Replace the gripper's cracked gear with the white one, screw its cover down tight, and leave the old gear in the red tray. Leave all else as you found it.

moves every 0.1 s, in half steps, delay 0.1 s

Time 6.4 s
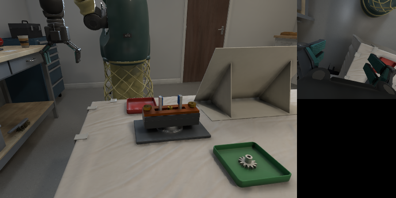C522 R405532447500600500598500518112e380380518

hold
B504500503
B513500510
B524500520
R504504495 B536501529
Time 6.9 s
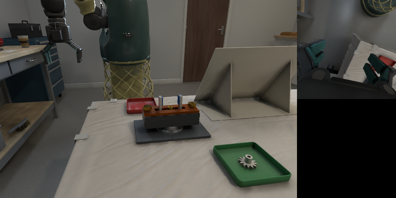C522 R412531441500600500598500521112e384380510

R505502497 B546502537
B553502542
B558502545
R502500499 B561503548
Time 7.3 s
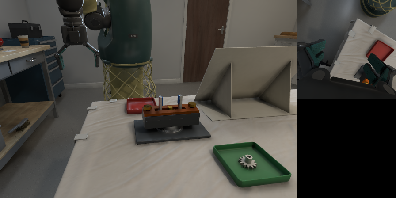C522 R441532414500600500594500533112e405380480

B561503548
B558502544
B551502539
B542502534
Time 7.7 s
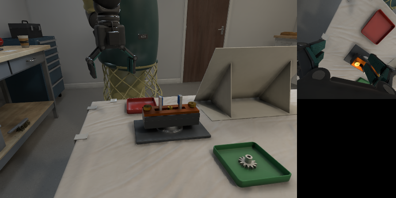C522 R473532392500600500590500544112e425380456

B532501525
R498498504 B520501514
R493496505 B508500506
hold
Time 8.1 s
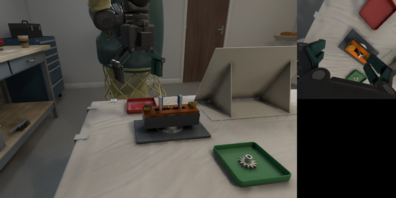C522 R490532382500600500586500550112e442380440

hold
hold
hold
hold
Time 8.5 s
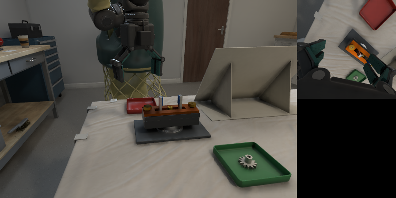C522 R490532382500600500586500550112e442380440

hold
hold
hold
hold
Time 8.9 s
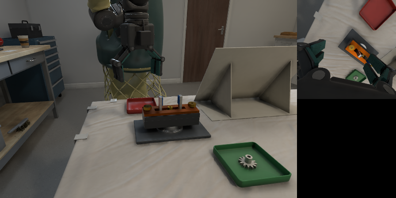C522 R490532383500600500586500550112e442380440

hold
Re476506490
Re454514483
Re447518481
Re446520479
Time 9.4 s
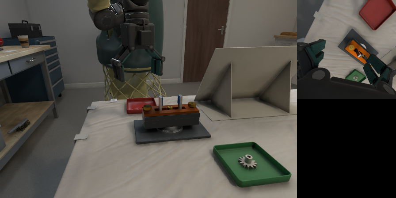C522 R490532383500600500586500550112e434383437

Re445522477
Re445526477
Re445528477
Re444532476
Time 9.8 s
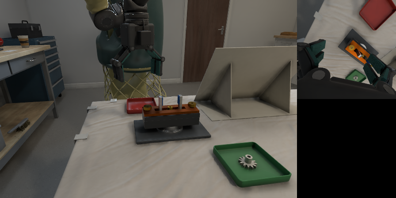C522 R490532383500600500586500550112e422388432

Re442534477
Re443538479
Re445542477
Re444546476
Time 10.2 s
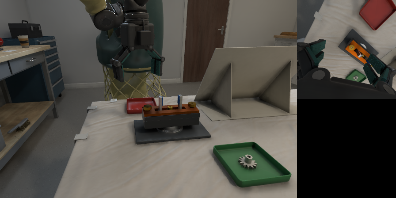C522 R490532383500600500586500550112e413394429

Re444548476
Re447550476
Re451552478
Re451556478
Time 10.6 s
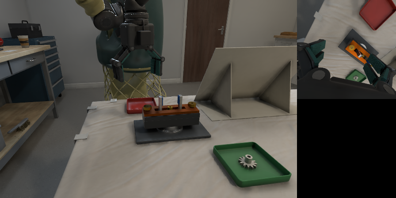C522 R490532383500600500586500550112e398407422

R501500502e453558479
R505496514500502500500e470534489
R509494530497504500500e491502504
R519486555494508499500e508474514
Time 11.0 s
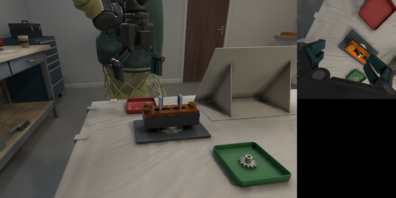C522 R490531384500600500587500549112e392414420

R527480577493510500500e521460520
R532478585493512500500e532452521
R534480584493514500500e538450522
R537480581493512500500e545448522
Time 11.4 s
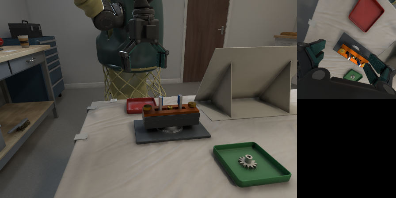C522 R496527401500600494591503542112e398404425

R538480583493512500500e553448524
R543480579493514500500e564446526
R552482574491516501500e579448525
R561484567490516500500e590450527
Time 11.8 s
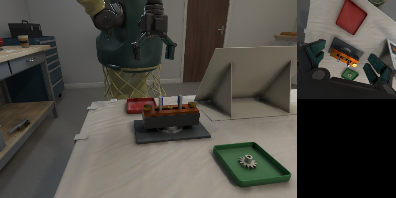C522 R504524416499599488594505533112e408395429

R568484560489516498500e599450533
R574484550489516498500e607454535
R580486541489518498500e611462537
R585490534489518498500e611470537
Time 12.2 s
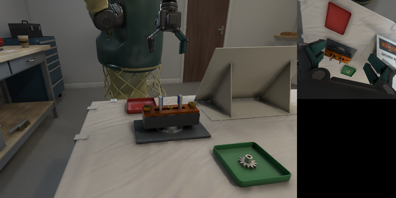C522 R518520430497598479598507520112e431383437

R587492530488518496500e611478540
R588490524488516496500e606482540
R588492524488516496500e603488543
R589494523488516496500e600494545
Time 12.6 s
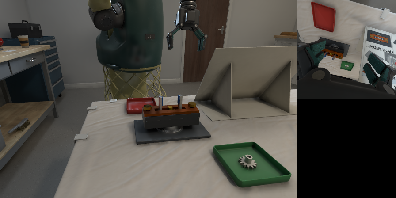C522 R540518437495595469600507504112e462377448

R591494522488514496500e598500546
R591496519488512496500e595504546
R589498519488512496500e593508545
R574498514489512498500e575510541
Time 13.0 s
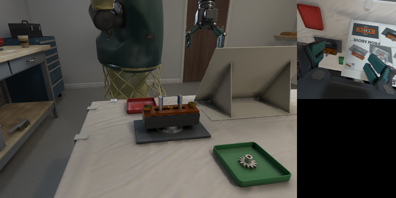C522 R560517442492592461600505492112e484378459

R556498510493508497500e553508531
R532498504496504498500e529504517
Re509502506
R502500499
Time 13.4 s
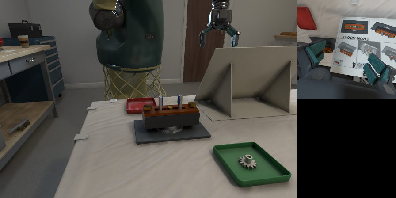C522 R570517444491590458599503486112e491379463

hold
R500500500499500498497
R484500499502502499500
R465500495505504497491
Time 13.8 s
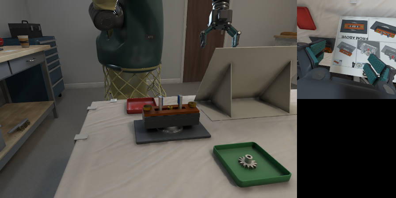C522 R571517444491590457599503486110e491379463

R438500488510508493500e439488469
R415500484513514491492e415488455
R406502480516518491500e402490454
R406502480516520491491e397494457
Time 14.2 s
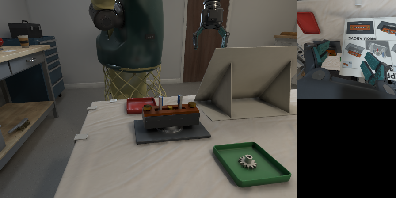C522 R555517441493594465597499477093e473376455

R409502478516524491500e398498459
R414504475516528489493e401504459
R425508467515532490500e410510463
R438510463514532492494e423516466
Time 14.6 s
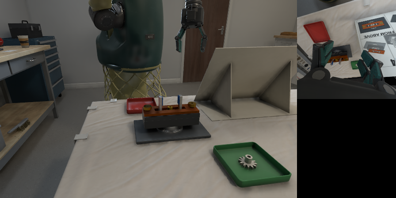C522 R536518435496597478591494459077e451377446

R449510458513532494500e433518467
R456512451511532492495e442520470
R462514446510534493500e453522472
R473516443508534494495e466524472
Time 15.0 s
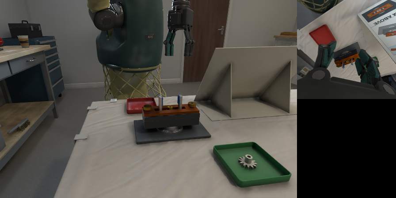C522 R526520426498599487579494440064e440380441

R484518445507534495500e482522474
R492518447506534498496e493522476
R499520447506534498500e506520477
R508522448505534497496e516522477
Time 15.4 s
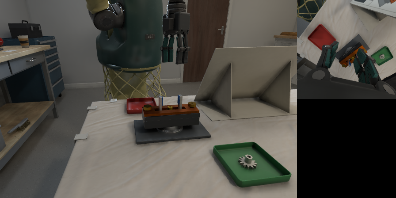C522 R521524413499600495558496418055e435387433

R515526445503534498500e526524474
R523532442503536498497e537528472
R529536441503536498500e544532472
R532540441502534499500e547534472
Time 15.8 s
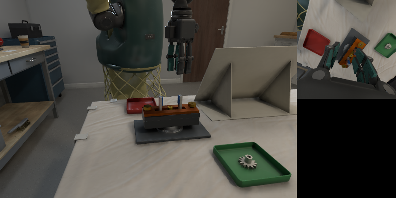C522 R525531400500600499533499406047e442393427

R530536452500528500500e544530476
R526526464500522500500
R518514480499514498500
R507504493499504498500
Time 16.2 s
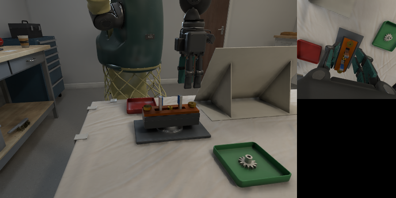C522 R531538390499600500514501401047e450398423

hold
hold
R506508501500500500495
R510518500500500500493
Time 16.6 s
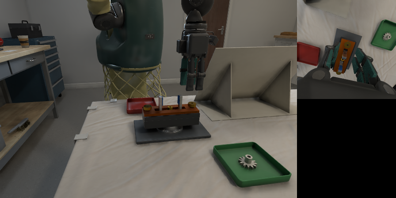C522 R532538390500600500513500401047e451399422

R510532500
R508542501e524522488
R506546501e524526486
R502546499e521524485
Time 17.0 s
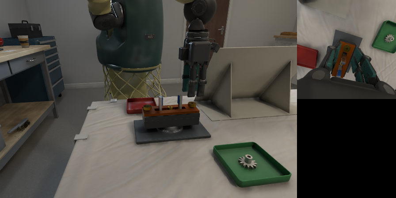C522 R534545390500600500513500401040e455402421

R499538498e516518489
R498528501e513514494
R500512500e506506498
Re502500499
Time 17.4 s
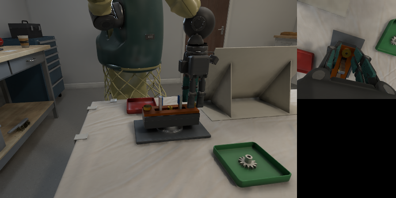C522 R534554389500600500513500401040e459406418

R501498502
hold
hold
hold
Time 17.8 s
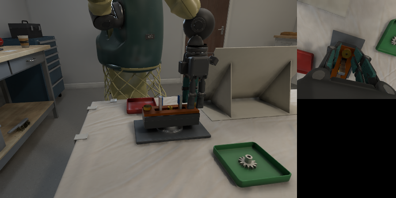C522 R534554390500600500513500401040e459406418

R500500500500500500496
hold
hold
hold
R501500502500500500477
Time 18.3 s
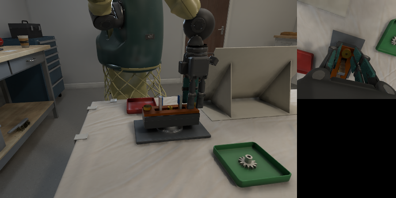C522 R534554390500600500513500401036e459406418

hold
hold
hold
R500500500500492500500
